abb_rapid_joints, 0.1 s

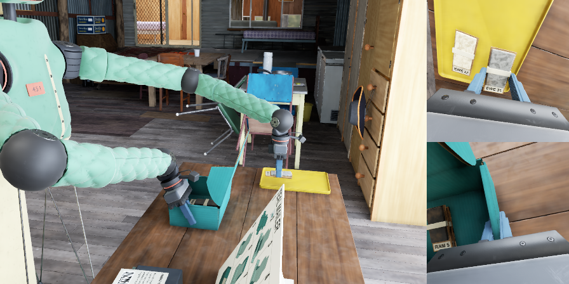R joints 80 38 -109 118 -139 71 -88, 696 -76 29, 47 1 -88, 4 -100 0, 9. L joints 76 41 -88 74 81 -80 40, 930 334 58, 0 0 -100, 12 -99 0, 49. Torso joints 723. Base. Camera 1018 -1161 646, -22 93 -30, 97 23 1
T_ROB_R: MoveAbsJ [80.2,37.8,-108.9,118.1,-139.4,71.0,-87.9], vmax, fine, tool0;
T_ROB_R: g_MoveTo 9.1;
T_ROB_L: MoveAbsJ [75.7,41.2,-87.8,74.1,81.0,-79.5,40.1], vmax, fine, tool0;
T_ROB_L: g_MoveTo 49.1;
Set_torso [722.6];
Set_base [0.0,0.0,0.0];

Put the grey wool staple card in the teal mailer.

T_ROB_R: MoveAbsJ [79.9,37.7,-109.1,117.8,-139.7,70.8,-87.8], vmax, fine, tool0;
T_ROB_R: g_MoveTo 0.0;
T_ROB_L: MoveAbsJ [76.4,45.2,-87.1,82.6,81.2,-81.5,43.6], vmax, fine, tool0;
T_ROB_L: g_MoveTo 41.3;
Set_torso [723.6];
